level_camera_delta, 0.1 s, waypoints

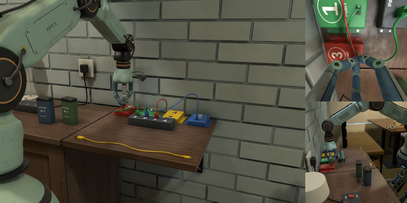R -120 302 1096, 0 100 0, -77 0 -64, 0, tips 0 -2 145, 7 4 145, -8 5 146. Base. Camera 1159, 0 26 97, 100 -1 0

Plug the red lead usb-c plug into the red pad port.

R501504499499500498504t500493501i505503501m497502501 B499500500
